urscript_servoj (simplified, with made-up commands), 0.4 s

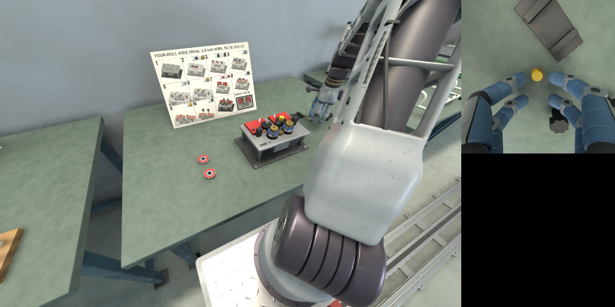R joints 49 35 93 1 52 -10, 706 -450 28, 1 0 -100, 77 -64 1, 30, tips 19 -23 147, 18 23 146, -18 22 147, -18 -23 147. Torso joints 292. Base. Head -24 48. Camera 316 158 443, 61 -27 -74, -41 -91 0
servoj([0.8584, 0.6051, 1.6294, 0.0097, 0.9021, -0.1709])
rq_move(195)
set_thumb([0.019, -0.023, 0.147])
set_index([0.018, 0.023, 0.146])
set_middle([-0.018, 0.022, 0.147])
set_ring([-0.018, -0.023, 0.147])
set_torso([0.292])
set_base([0.000, 0.000, 0.0000])
set_head([-0.4205, 0.8363])

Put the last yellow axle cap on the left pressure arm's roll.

servoj([0.8584, 0.6203, 1.6388, 0.0100, 0.8768, -0.1713])
rq_move(194)
set_index([0.018, 0.023, 0.147])
set_middle([-0.018, 0.023, 0.147])
set_head([-0.4229, 0.8363])
